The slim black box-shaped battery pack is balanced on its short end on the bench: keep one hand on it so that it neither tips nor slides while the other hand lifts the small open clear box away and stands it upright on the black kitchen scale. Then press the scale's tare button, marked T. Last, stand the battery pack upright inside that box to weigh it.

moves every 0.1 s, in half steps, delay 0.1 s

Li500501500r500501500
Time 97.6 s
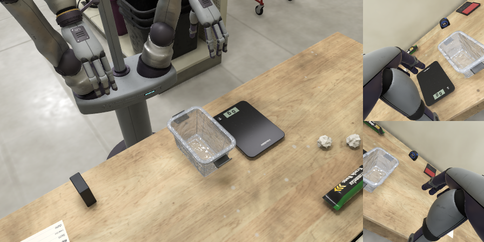C549 R436638415499600500555501417106t516488636i528615637m506616638r482616634 L508645459501600500445500583105t517512636i528385637m506384638r482384634

R498506495t500505501i500495501m500495500r500495500 L496504494501498498500t500494501i499506501m500506500r501506500
R494514484499500497500 L491510485500494496500t500489501i499511501m500512500r501512500
R485530468498500495500t500504501i499494500m500495500r500495500 L483520469501486492500t500488501i499513500m500512500r501512500
R477548451497498492500t500505500i500496500m500495500r500495500 L473534452500478489500t500488500i499511500m500512500r501512500
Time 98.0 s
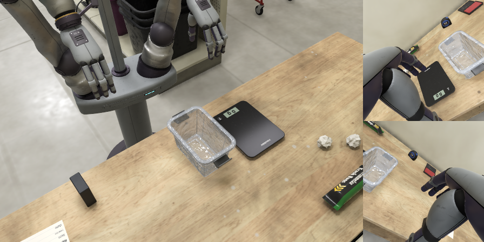C549 R435640412500600500555500417102t517492637i528610638m506611638r483611634 L507646456503600500442502581093t517504637i528394638m505393638r483393634

R471562436498498490500t500502500i500501500m500499500 L464544437502472486500t500489500i499510500m500512500r501512500
R468570428496498490500t500512501i500495501m500497500 L460548431503470482500t500489500i499512500m500512500r501512500
R465574424496498490500t500501500i500498500r500499500 L459548426501468481500t500489500i499511500m500511500r501510500
R465572424496498490500t500510501i500494501m500496500 L459548428501468481500t500495500i500501500m500501500r500504500
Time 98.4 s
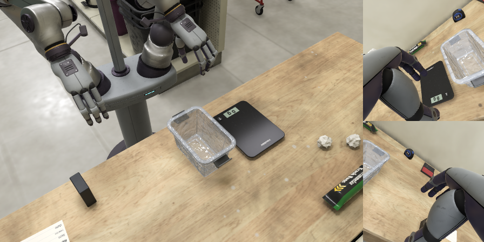C549 R428656396508600498557494418089t517501638i527605639m506607638r483607634 L498656441516599504425510565061t517488637i526411638m505410638r485410634

R466574422495498487500t500496499i500501499m500499500 L459548426501468481500t501482498i499508499m500505499r500503500
R467572425495498487500 L461544429501468481500t500499500i500502500m500502500
R465572424494498489500 L461544429501468481500t500494499i499507499m500505499
R466572422496498490500 L463546428501468481500t499506500i500498500m500501500
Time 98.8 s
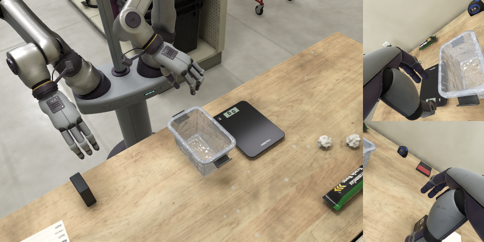C549 R422670382517599496558487419091t517498637i527605638m506606638r483607634 L491665427527596509414519547049t517479637i526415638m506413638r485412634

R466570427495500491500 L462548430501470483500i500498500
R470564433495500491500 L463550434502472486500
R475552446 L471544446501480487500
R483536463499498497500 L483534464501488492500
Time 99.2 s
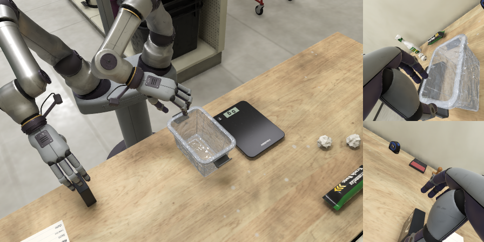C549 R416685366524597493557480420093t516497637i528606638m506606638r483607634 L483674413535592517409530528053t516483636i526414638m506414637r485412634

R492516483 L492516483500494496500
R496508494498500499500
L500500500
R500500500
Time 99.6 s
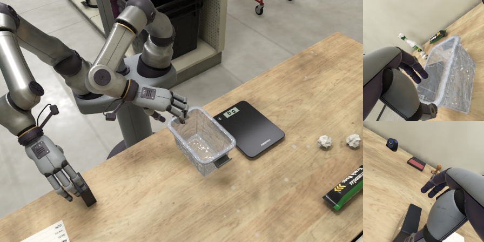C549 R414688363525597493558479421093t516497637i528606638m506606638r483607634 L481678409537591519408532524053t516483636i526414638m506414637r485412634

hold
R502504501 L500506500
R504512502 L500514500
R506526502 L502526501
R506538502 L502538501
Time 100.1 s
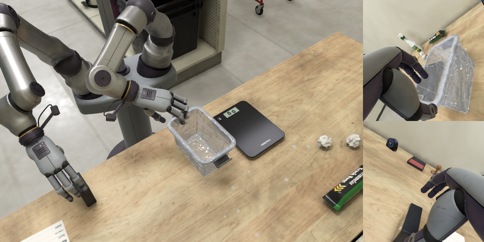C549 R415690363525597493558479421093t516497637i528606638m505606638r483607634 L482680409537591518409532524053t516483636i526414638m505414637r485412634

R504542500 L500542500
R502540501 L500540500
R500534500 L502534501
R500526500 L500526500
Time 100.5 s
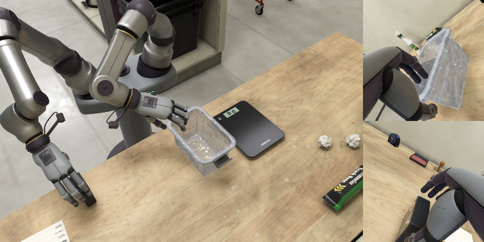C549 R415698363525597493558479421093t516497637i528606638m505606638r483607634 L482688410537591518409533524053t516483636i526414638m506414637r485412634

R498514499 L500516500
hold
R500500500
hold
